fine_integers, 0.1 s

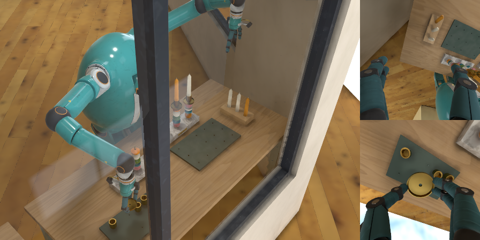R 381 -565 146, 0 0 -100, -23 97 0, 49, tips 0 -33 145, 12 33 147, -12 32 147. L 445 367 394, 0 0 -100, 0 -100 0, 126, tips 0 75 145, 12 -74 147, -12 -74 147. Base. Camera 963 -1331 1432, -32 67 -67, 90 44 1
38086,-56536,14592,3624,-31179,51,4920,0,-3346,14539,1152,3331,14688,-1151,3237,14660,44519,36671,39411,31393,-1,-21,12610,0,7514,14544,1152,-7408,14654,-1151,-7408,14654,0,0,0

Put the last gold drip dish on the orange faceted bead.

37279,-53691,16092,5938,-30895,-30,3474,0,-2497,14364,1151,2531,14579,-1152,2560,14560,44510,36678,39419,31392,-2,-13,12610,0,7514,14544,1152,-7408,14653,-1151,-7408,14653,5,1,-1
